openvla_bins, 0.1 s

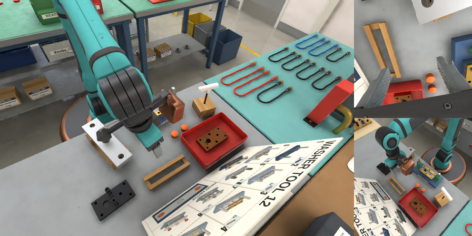R -79 74 541, 8 54 84, -64 -62 46, 74. Camera 575, 6 -63 -77

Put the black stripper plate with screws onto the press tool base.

119 137 121 128 128 128 172
